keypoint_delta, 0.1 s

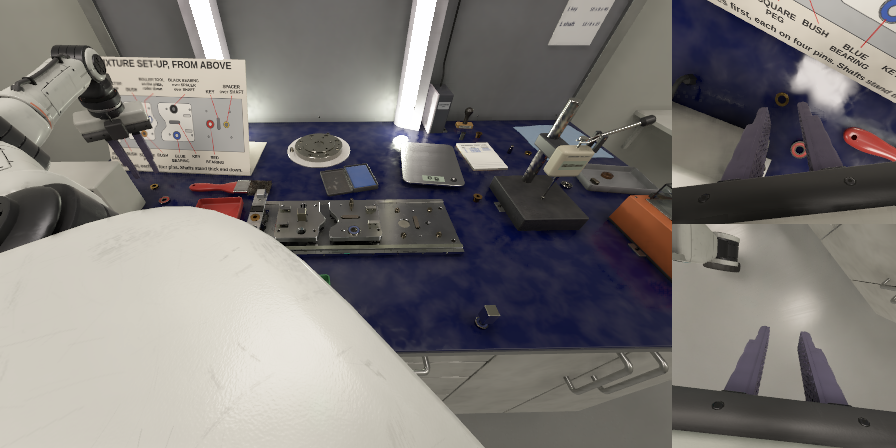R 365 306 -93, 0 100 0, 77 0 64, 35. L -500 419 605, -7 99 11, 85 0 52, 34. Base. Head 52 46. Camera 485, 0 72 70, 100 0 0

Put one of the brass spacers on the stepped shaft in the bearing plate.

L498505500507500503496500504 B500500500 E499500
